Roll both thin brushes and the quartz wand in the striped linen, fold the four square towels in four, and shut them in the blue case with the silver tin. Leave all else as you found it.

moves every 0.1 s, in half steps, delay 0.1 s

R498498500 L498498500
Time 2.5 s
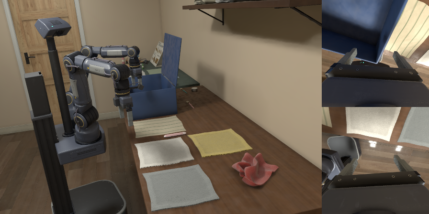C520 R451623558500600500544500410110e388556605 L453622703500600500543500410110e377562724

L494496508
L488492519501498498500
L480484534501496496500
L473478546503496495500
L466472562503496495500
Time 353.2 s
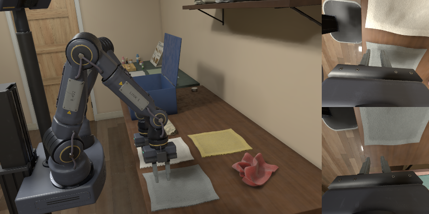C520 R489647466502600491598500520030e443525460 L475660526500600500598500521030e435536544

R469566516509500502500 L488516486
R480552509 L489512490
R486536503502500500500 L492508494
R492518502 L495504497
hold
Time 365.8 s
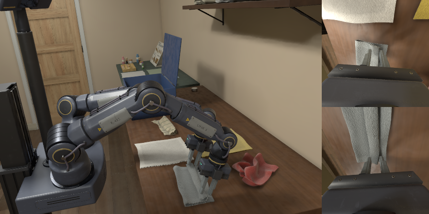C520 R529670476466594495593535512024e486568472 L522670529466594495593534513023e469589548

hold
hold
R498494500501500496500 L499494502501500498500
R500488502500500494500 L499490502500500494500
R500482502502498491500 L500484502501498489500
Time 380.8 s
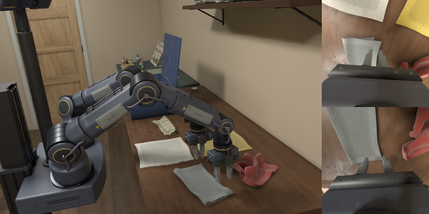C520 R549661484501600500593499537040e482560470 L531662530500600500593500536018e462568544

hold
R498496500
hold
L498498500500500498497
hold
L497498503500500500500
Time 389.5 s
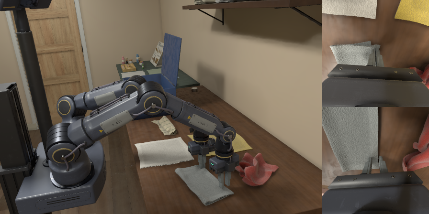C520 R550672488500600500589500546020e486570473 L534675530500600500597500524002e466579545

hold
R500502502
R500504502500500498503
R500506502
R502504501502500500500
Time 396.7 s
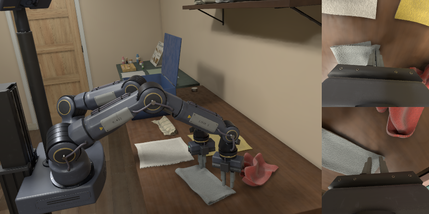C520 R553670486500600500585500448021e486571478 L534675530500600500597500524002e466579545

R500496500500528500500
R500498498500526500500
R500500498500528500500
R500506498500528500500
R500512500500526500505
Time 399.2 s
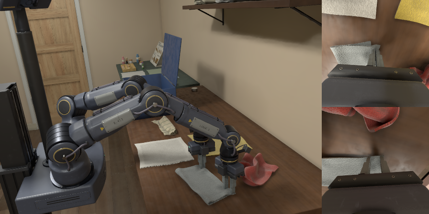C520 R554675485500600500552500414026e487575480 L534675530500600500597500524002e466579545

R495504505500500498492
hold
R493504506500500500492
R495506503500500500494
R493504506
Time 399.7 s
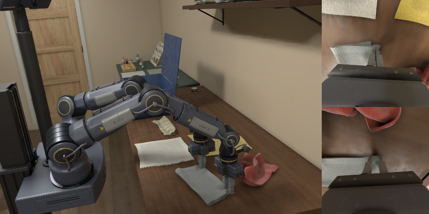C520 R554675486500600500552500414014e487574481 L534675530500600500597500524002e466579545

R493504506500500500495
R493506506
R493506506500500500497
R494504508
R493504506500500500497
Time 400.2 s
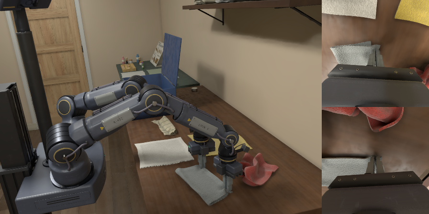C520 R553675487500600500552500415005e487574481 L534675530500600500597500524002e466579545

R493504506
hold
R495506503
hold
R495504503
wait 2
R495500503 L496500501
R494494501 L494494501
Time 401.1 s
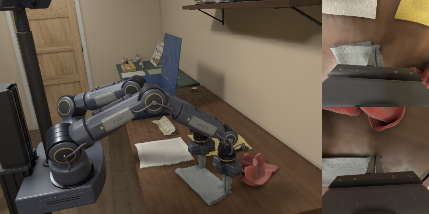C520 R553675487501600500552499414003e487573482 L534675530500600500597500524002e466579545

R492486500500502502500 L492486500
R489478499 L491478498502500500500
R487476497 L489474497502498500500
R484478496500502500500 L484476496500496500500
R484478494500504500500 L482480494500494500500
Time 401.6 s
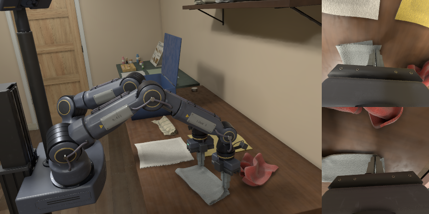C520 R551671487500600500551500414003e485570481 L532671529500600501597500525002e465576544

R484480494 L482480494500494500500
R482480494500502500500 L482482494500494500500
R482482494500504500500 L482480494500496500500
R482480494 L482482494500496500500
R482482492500504502500 L482480494500494500500
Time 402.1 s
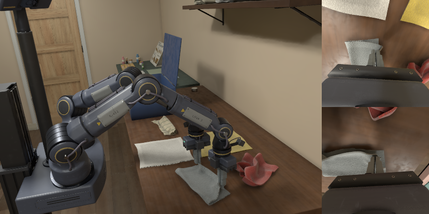C520 R547667485500600500548500412003e483563480 L528667528500600501596500529002e462569543

R482480492 L482480494500494500500
R482482494500504500500 L482482492500494500500
R484484496 L484484496
R489488497500502500500 L489490497500498500500
L494494500500498500500
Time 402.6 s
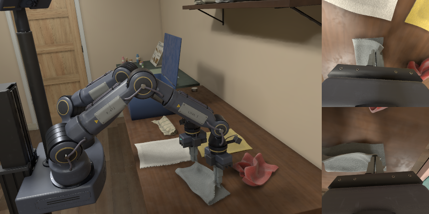C520 R543662483500600500546500411003e480558479 L524662526500600501594500533002e459564542

R496496501
hold
hold
R491494498 L491494498500498500500
R484490496 L485488498
R478484493500502500500 L476482496500496500500
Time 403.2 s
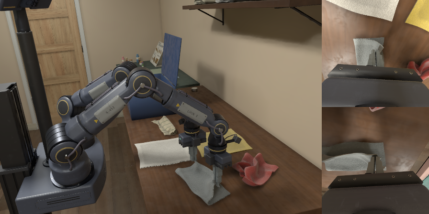C520 R542662483499600500545500411003e479557479 L524662526500600501594500534002e458562542

R473480490 L470482495498494500500
R470478489 L469478491498494499500
R469478491 L469478493500494500500
R469478491498502499500 L469478493500494500500
R468478489 L467478494500494500500
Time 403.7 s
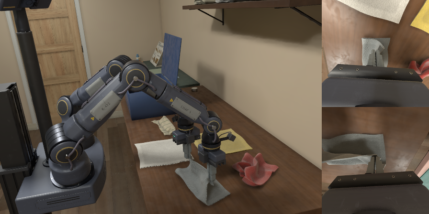C520 R536657481500600500545500411003e474550477 L517657524500600500592500538002e453555541

R468478489 L467480494500494500500
R468480488 L467480492500494500500
R468484488 L466484490500496500500
R468488488 L466488488
R466490486500502500500 L466492486500498500500
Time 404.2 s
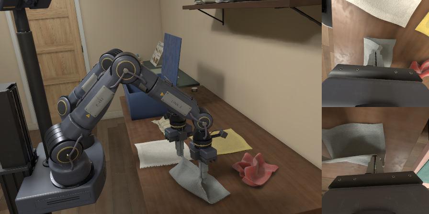C520 R528652477500600499544499410003e468542475 L509652522500600500590500543002e447548540

R463494485 L465492484
R463494485 L465496484
R465496484 L466496486
R472496488 L470496489
R480498493 L480498493
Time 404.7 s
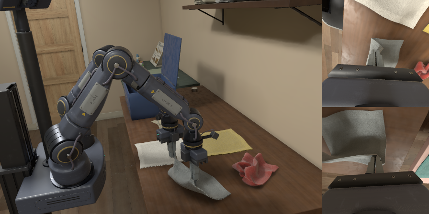C520 R519651473500600499543499410003e463537471 L500651518500600500590500543002e441544538

R487498497 L489500497
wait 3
R498498500
hold
R500498502 L499498502
R505498505 L505498505
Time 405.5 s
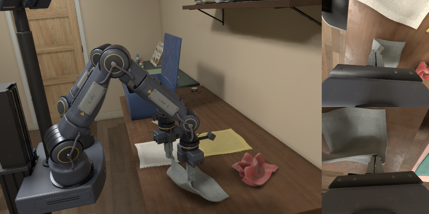C520 R517651472500600499543499410003e461536470 L498651516500600500590500543002e440543537

R513498509 L513498509
R522498513 L522498513
R527498516502500500500 L527498516
R529498517 L529498517
R527498516 L527500518
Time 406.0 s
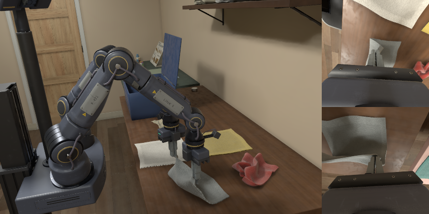C520 R522651475500600500543500410003e464538472 L503651519500600500590500543002e443545538

R529500515 L527500518
R529502515e519520518 L529502517
R529506515 L529508515
R527510516 L527512516
R524514514 L524514514
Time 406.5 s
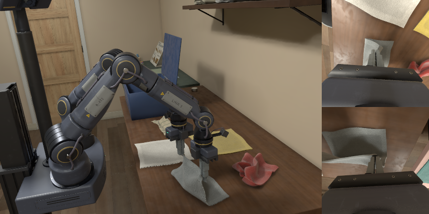C520 R530652479500600500543500410003e468543475 L511652523500600500590500543002e448549540

R524516514 L524516514
R524518514 L524518513
R524520514 L524520514
R522520513 L524518514
R522518513 L522520515
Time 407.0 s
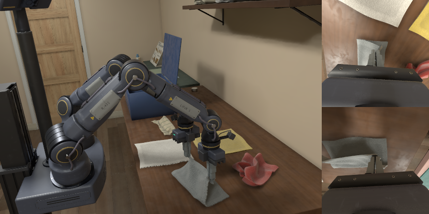C520 R537657482500600500543500410003e474550478 L518657526500600500590500543002e453555541

R522518513 L521520511
R522520513 L519522512
R519522512 L519522512
R517524510 L518524512
R517526510 L518524512
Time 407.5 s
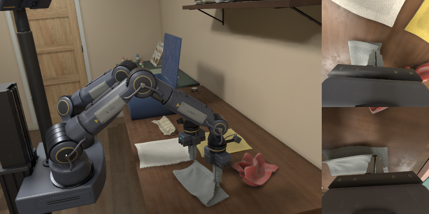C520 R543663485500600500543500410003e479557480 L524663529500600500590500543002e458562543

R517526510 L517526510
R517526510 L517528510
R513526509 L512526507
R507522504 L506522507
R502514501 L503516503
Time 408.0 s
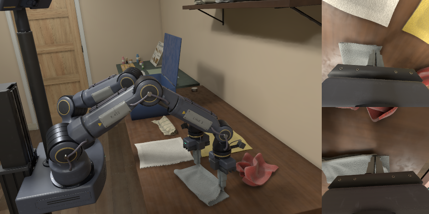C520 R548670487500600500543500410003e483565481 L529670531500600500590500544002e462570544

R499506502
hold
hold
hold
hold
R493492498 L494492500
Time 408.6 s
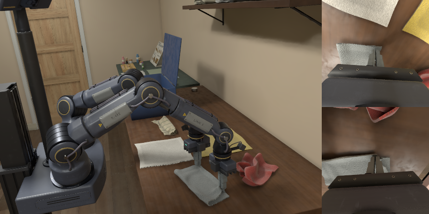C520 R548672487500600500543500410003e484567482 L529672532500600500590500544002e463572544

R489484497 L489486497
R484476494 L482476494
R479472491 L477472491
R477468489 L477468491
R477468489500498502500 L477470489
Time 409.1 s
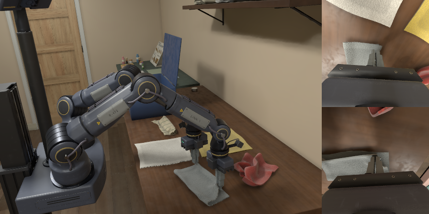C520 R545667486500600500543500410003e482562480 L526667530500600500590500544002e461567543

R477468489 L475470490
R475470490 L475472490
R473470490 L473470490
R472472488 L473472490
R472474488 L472474488
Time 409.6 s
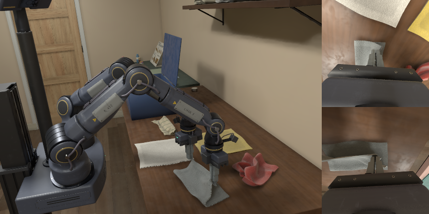C520 R539660483500600500544501410003e477554478 L519660527500600500590500544002e456559542

R472474488 L474474488
R472474488 L472474488
R472476488 L470476489
R470478487 L470478487
R467480486e479476499 L467482486
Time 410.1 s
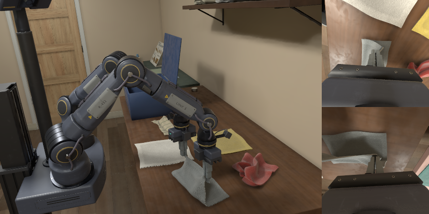C520 R532654479500600501544501410003e471546475 L513654524500600500590500544002e450551540

R467484486e479478499 L467484486
R466488486e480480493 L466488486
R465490484 L466490486
R465490484 L465490484
R470492489 L470492487
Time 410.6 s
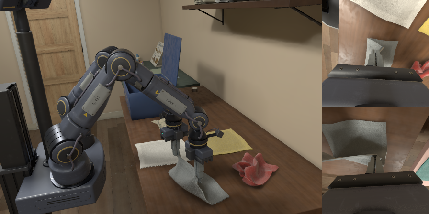C520 R524650475500600501544501410003e465540473 L504650520500600500590500544002e444546539

R477494491 L480494493
L489496497
hold
hold
hold
